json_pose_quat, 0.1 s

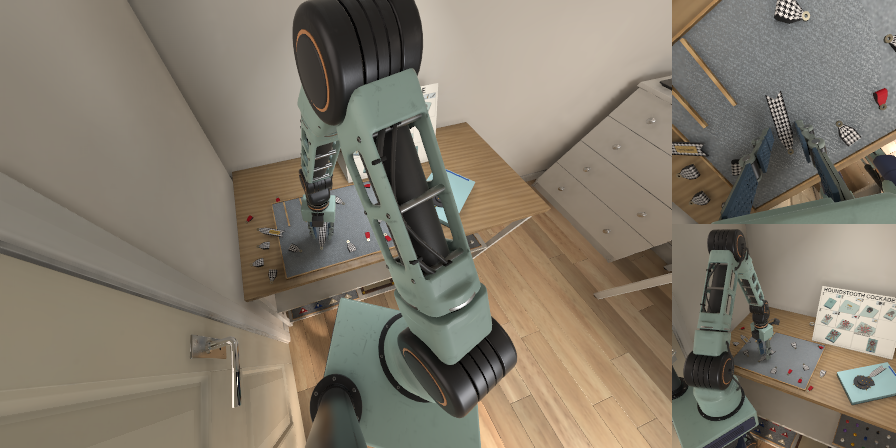R 345 280 37, 0 0 -100, 18 -98 0, 40. Base. Camera -14 150 730, 50 11 -86, 22 -98 0
{"arm": {"position": [0.345, 0.280, 0.037], "rotation": [0.002, 0.996, 0.089, -0.001], "gripper": 0.040}, "base": [0.000, 0.000, 0.000]}

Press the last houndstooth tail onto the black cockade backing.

{"arm": {"position": [0.344, 0.280, 0.029], "rotation": [0.001, 0.996, 0.089, -0.001]}}
